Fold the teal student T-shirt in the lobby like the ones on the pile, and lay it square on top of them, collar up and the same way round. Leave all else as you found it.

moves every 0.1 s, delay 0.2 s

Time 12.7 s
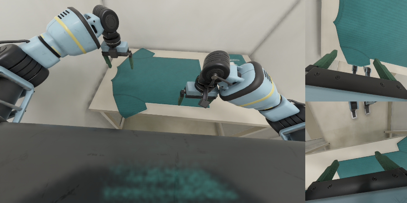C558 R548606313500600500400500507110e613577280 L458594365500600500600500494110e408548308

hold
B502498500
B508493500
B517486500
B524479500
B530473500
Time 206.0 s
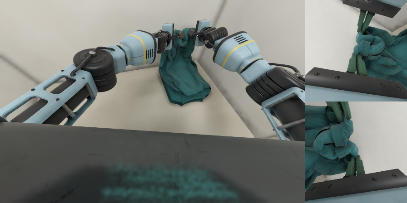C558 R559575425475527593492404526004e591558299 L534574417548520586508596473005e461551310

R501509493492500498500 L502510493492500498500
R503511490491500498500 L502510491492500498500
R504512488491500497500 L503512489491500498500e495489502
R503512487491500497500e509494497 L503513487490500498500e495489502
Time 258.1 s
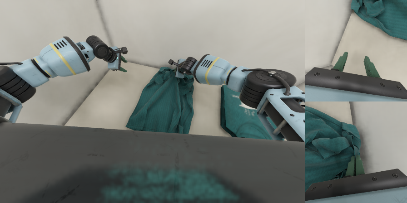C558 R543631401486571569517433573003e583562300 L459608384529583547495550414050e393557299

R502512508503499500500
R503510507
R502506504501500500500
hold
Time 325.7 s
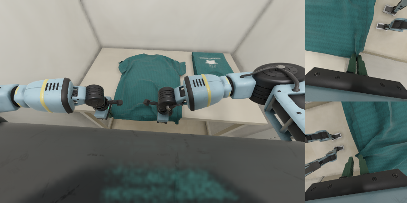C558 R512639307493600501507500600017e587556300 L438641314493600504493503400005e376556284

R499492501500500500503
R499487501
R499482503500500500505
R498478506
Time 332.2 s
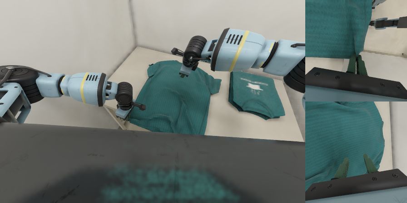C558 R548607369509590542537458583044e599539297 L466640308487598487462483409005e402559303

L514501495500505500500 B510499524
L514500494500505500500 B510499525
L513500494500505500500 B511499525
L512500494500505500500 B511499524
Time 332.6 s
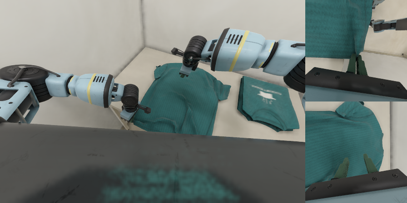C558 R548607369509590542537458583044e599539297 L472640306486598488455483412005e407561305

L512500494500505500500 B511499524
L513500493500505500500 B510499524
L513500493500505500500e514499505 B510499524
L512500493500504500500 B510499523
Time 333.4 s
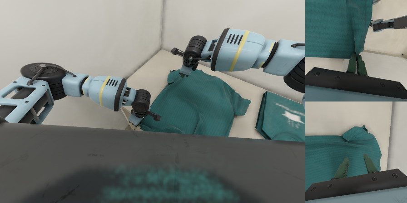C558 R548607369509590542537458583044e599539297 L483640300484598490443482420005e418562308

L510500493500504500500 B509499521
L509500493500504500500 B509499520
L509500493500504500500 B509499519
L509500494500503500500 B508499518
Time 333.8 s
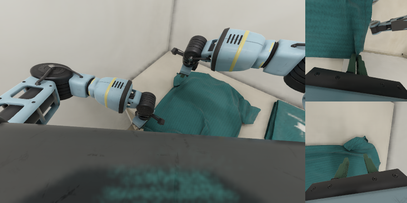C558 R548607369509590542537458583044e599539297 L488640297484598491438482424005e423563309

L508500494500503500500 B507499518
L507500494500503500500 B507499517
L507500493500504500500 B507499516
L507500494500503500500 B507500515
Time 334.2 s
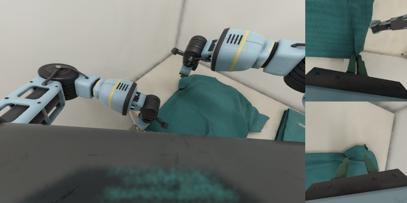C558 R548607369509590542537458583044e599539297 L491640294483598492434482427005e427564310

L507500495500503500500 B506500514
L506500495500503500500 B506499513
L505500495500502500500 B505499512
L505500496500502500500 B505500511
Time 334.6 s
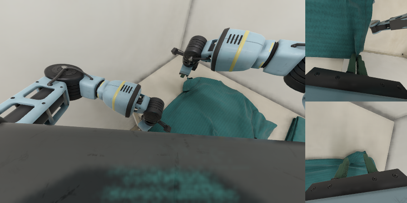C558 R548607369509590542537458583044e599539297 L494640292483598492430483430005e431564310

L504500496500502500500 B504500510
L503500496500502500500 B504499509
L503500497 B504499508
L503500497500501500500 B503500507
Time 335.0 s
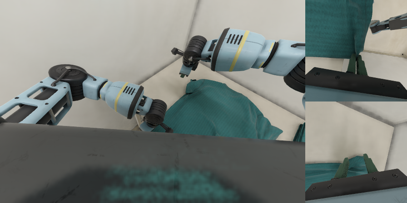C558 R548607369509590542537458583044e599539297 L496640290483598493428483432005e434565310

L502500498500501500500 B502500505
L501500498 B502500504
B501500503
L501500500
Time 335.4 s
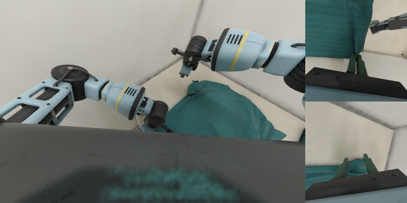C558 R548607369509590542537458583044e599539297 L497640289483598493428483433005e435565310

hold
hold
hold
R506502502501501502500
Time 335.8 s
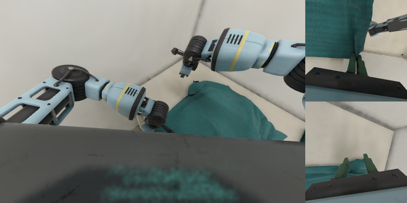C558 R548607369509590542537458583044e599539297 L497640289483598493428483433005e435565310

R513505503501501504504
R519507504502502505500
R521507506503503506500
R523507507503503507500
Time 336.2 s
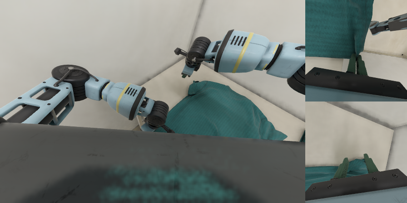C558 R553609370506590543541458581048e604540295 L497640289483598493428483433005e435565310

R526508507503502508500
R528509507503502509500
R528509508503503509500
R527509508503503508500
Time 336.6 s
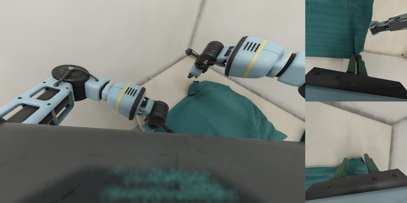C558 R564612374497588547549460577048e612544289 L497640289483598493428483433005e435565310

R526508507503503508500
R524508506503503507500
R522507506503503506504
R519506505502502506500
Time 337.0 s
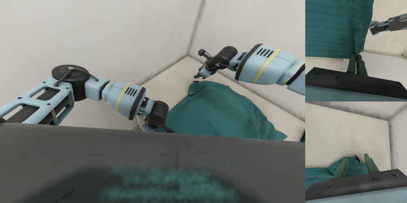C558 R576616377489585551557463573048e619549284 L497640289483598493428483433005e435565310

R515505504501501505500
R508502502501501503497
hold
R500500500
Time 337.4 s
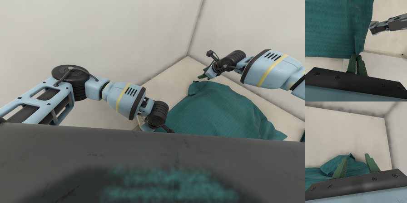C558 R582618378484583554562466571050e621551281 L497640289483598493428483433005e434565310

hold
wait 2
R499504501498500501500
R498509503495501502503
R497512504493502504500
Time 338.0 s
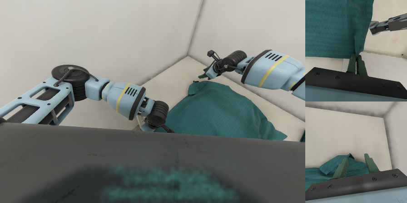C558 R582618379484583553562466571049e621552282 L497640289483598493428483433005e435565310

R496514505493503505497
R496517504492503505500
R496519503491502505500
R496519503493502504500
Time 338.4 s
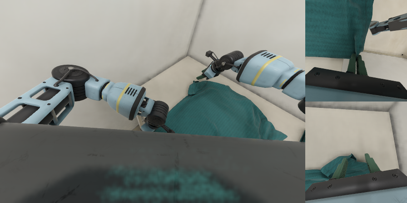C558 R581624380480587545566478572047e615555286 L497640289483598493428483433005e435565310

R496521502494502503500
R497521502
R498520502
R498518501
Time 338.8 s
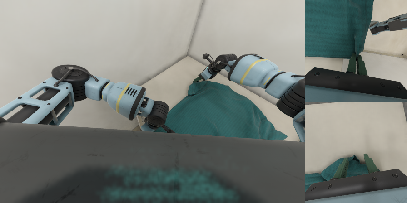C558 R579633381476590536569489572047e607561290 L497640289483598493428483433005e435565310

R498514500
R499508500
hold
hold
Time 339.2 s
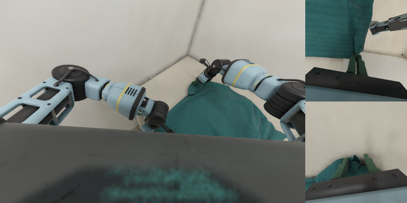C558 R578640382476590536569489572047e605565290 L497640289483598493428483433005e435565310

R500501500500500500488
hold
hold
hold
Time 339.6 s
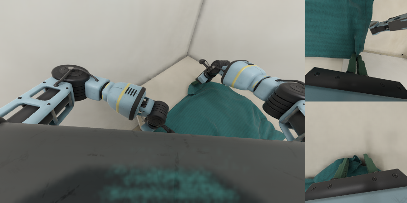C558 R578640382476590536569489572035e605565291 L497640289483598493428483433005e435565310

R500500500500500500490
hold
R500500500500500500497
hold
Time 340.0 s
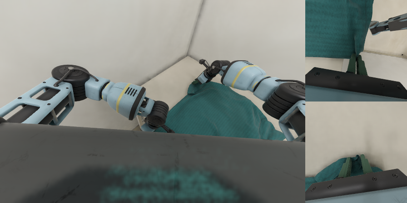C558 R578640382476590536569489572025e605565290 L497640289483598493428483433005e435565310

R500500500500500500490
hold
hold
hold
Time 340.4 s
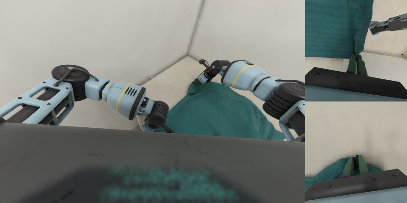C558 R578640382476590536569490572012e605565290 L497640289483598493428483433005e435565310

R501500500500500500494
R501500500500500500494
hold
hold
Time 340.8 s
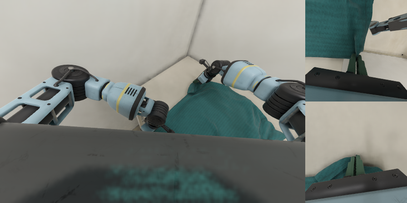C558 R578640382476590536569490572003e605565290 L497640289483598493428483433005e435565310

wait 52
R496496503503500501500
R493492505506499501500e507494498
R491488506508499502500e509493497
R489486506509499503500
R487484507510498503500
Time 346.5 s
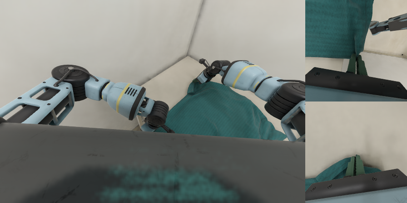C558 R576637383475587541568486572003e607563289 L497640289483598493428483433005e435565310

R488485507510498502500
R490487506509499502500
R493490505507499502500
R496495503504499501500
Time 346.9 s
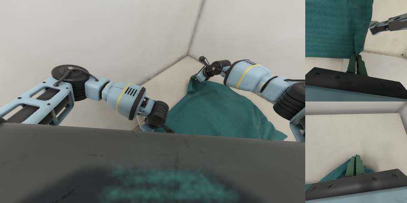C558 R571631386470580553567478571003e610561288 L497640289483598493428483433005e435565310

hold
hold
R500500500
hold
